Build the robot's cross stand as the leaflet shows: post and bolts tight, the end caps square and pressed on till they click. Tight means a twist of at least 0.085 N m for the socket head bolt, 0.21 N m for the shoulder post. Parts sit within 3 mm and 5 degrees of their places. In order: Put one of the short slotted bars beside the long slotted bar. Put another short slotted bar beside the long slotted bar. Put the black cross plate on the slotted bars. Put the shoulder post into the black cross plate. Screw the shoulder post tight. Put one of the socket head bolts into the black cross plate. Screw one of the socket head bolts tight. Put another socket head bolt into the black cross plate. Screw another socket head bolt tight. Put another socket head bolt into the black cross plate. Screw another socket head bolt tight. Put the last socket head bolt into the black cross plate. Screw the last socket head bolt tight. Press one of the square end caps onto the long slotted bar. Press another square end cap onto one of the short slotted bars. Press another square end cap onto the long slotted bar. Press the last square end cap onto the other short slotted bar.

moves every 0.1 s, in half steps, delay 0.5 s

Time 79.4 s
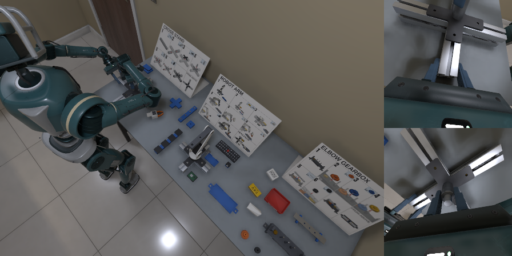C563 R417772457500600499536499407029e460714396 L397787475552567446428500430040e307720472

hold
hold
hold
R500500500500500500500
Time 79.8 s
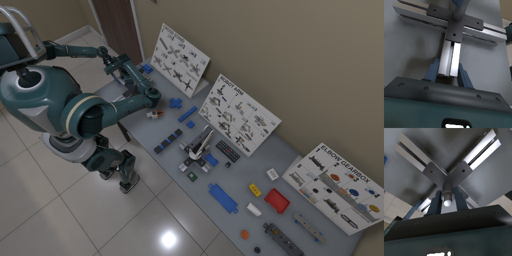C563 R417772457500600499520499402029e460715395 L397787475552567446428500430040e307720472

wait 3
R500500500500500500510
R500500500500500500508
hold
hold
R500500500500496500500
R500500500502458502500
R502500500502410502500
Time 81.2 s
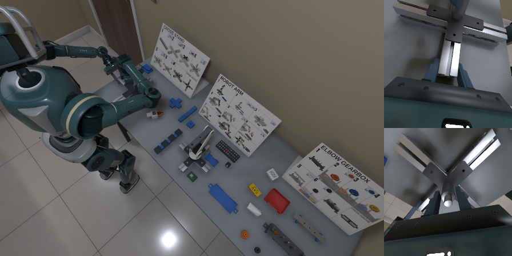C563 R418772457500600499520499402037e460715395 L397787475552567447428501430040e306720472

R500500500502374500500
R500500500500374500500
R500500502500374500500
R500500500500374500500
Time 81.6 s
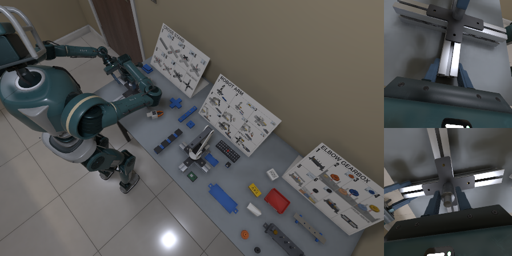C563 R418772457500600500581500441037e462711396 L397787475552567447428501430040e306720472

R500500500502374502500
R500500498502376502500
R500500500502376500500
R500500500502374500500
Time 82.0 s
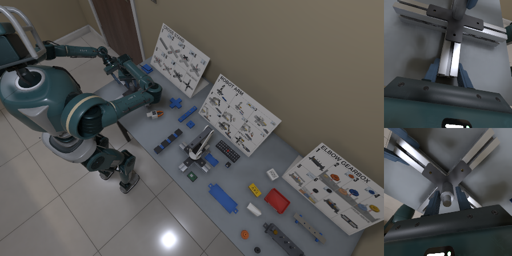C563 R418772457500600500596500527037e462707397 L397787475552567447428500430040e306720472

R500500500500374500500
R500500500500374500500
R498500500500374500500
R500500500502378500500
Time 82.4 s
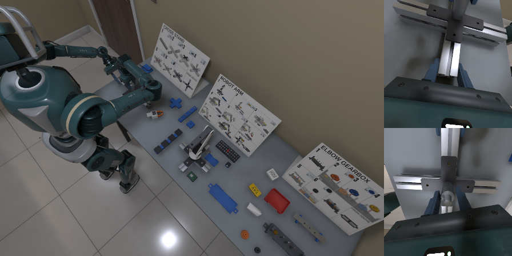C563 R418772457500600500539500592037e463703398 L397787475552567447428500430040e306720472

R502500502502402500500
R500502500500434500483
R500500500500466500500
hold
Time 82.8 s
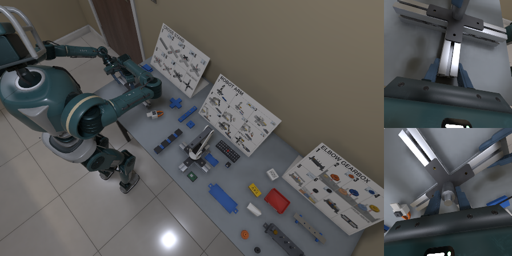C563 R418772457500600500452500588037e463700399 L397787475552567447428500430040e306720472

hold
R502500500500504500500
R502500500498542500500
R502500500498590500500
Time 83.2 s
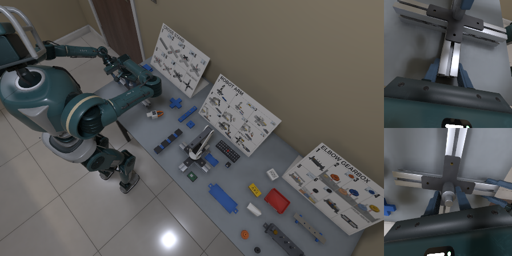C563 R418772457500600500407500536034e463698400 L397787475552567447428500430040e306720472

R502500500498618500500
R502500500498624500500
R502500500498626500500
R500500500498626500500
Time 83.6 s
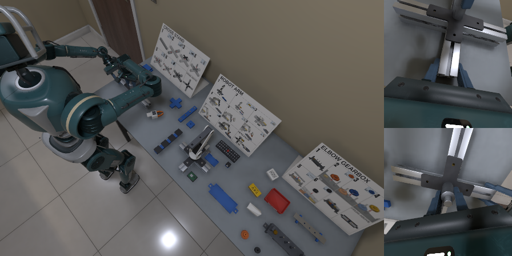C563 R418772457500600500405500531029e463698400 L397787475552567447428500430040e306720472

R500500500498626500500
R500500500498626500500
R500500500498626500500
R500500500498626500500
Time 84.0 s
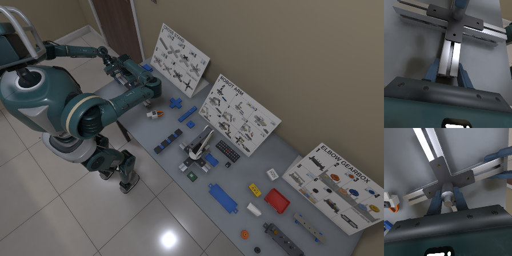C563 R418772457500600500450500587029e463700399 L397787475552567446428500430040e306720472

R500500500500626500500
R500500500500626502500
R500500500500626502500
R500500502500626502500
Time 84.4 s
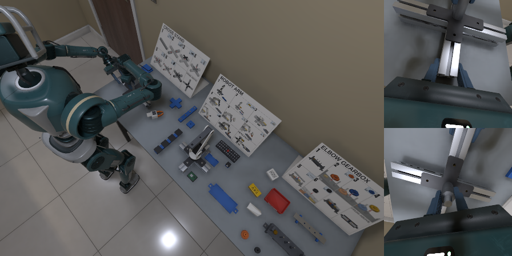C563 R418772457500600500537500593029e463703399 L397787475552567446428500430040e307720472

R502500502500626502500
R502500502500626502500
R502500502500626502500
R502500502500624500500
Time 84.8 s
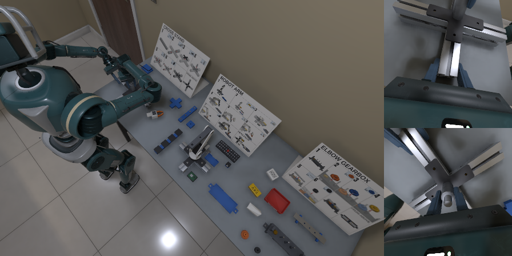C563 R418772457501600500596500529029e462707398 L397787475552567446428500430040e306720472

R502500502500598500500
R502498500502566502500
R502498500502534502500
hold
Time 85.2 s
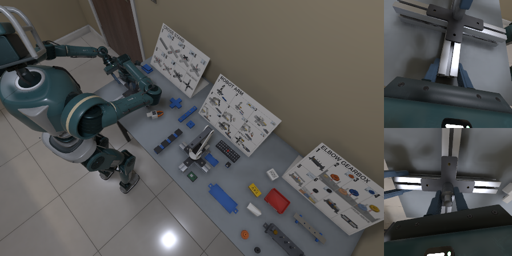C563 R418772457500600499582499443029e461711396 L397787475552567446428500430040e307720472

hold
R500500500500500500500
hold
hold
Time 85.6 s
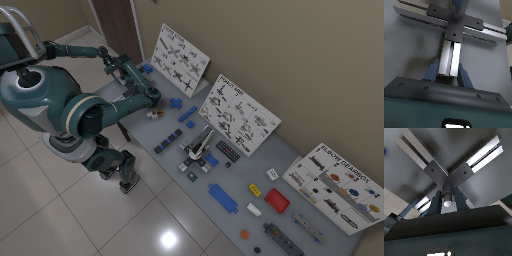C563 R418773457500600499526499403029e460714395 L397787475552567446428500430040e306720472

hold
R500500500500500500500
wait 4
R500500500500500500510
R500500500500500500508
hold
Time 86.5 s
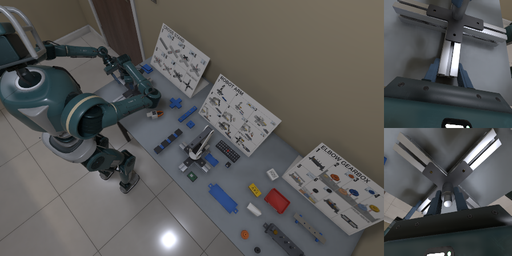C563 R418773457500600499520499402029e460715395 L397787475552567447428500430040e306720472

hold
R500500500500476502500
R500500502502430502500
R502498502502392502500
R500498500502376500500
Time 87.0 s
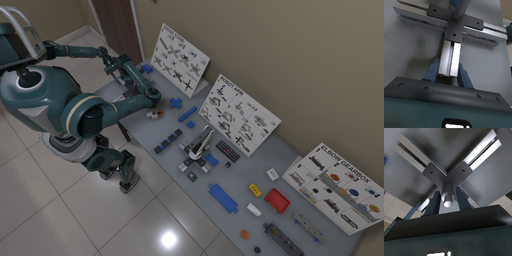C563 R418773457500600499520499402037e460715395 L397787475552567447428501430040e306720472

R500500500502374500500
R500500500502374500500
R500500500500374500500
R498500500500374500500
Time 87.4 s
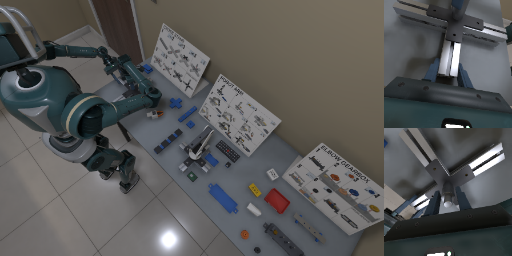C563 R418773457500600500550500413037e461714395 L397787475552567447428501430040e306720472

R500500500502374500500
R500500500502374502500
R500500500502376500500
R500500500500376500500
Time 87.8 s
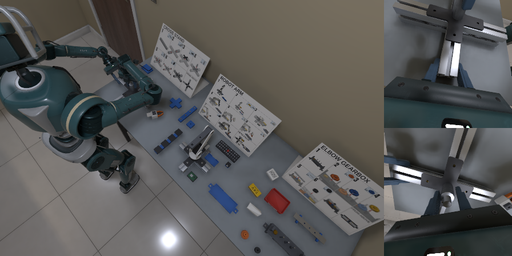C563 R418772457500600500599500485037e462709397 L397787475552567447428501430040e306720472

R500500500500374500500
R500500502502374500500
R498500500502374502500
R500500500500374500500
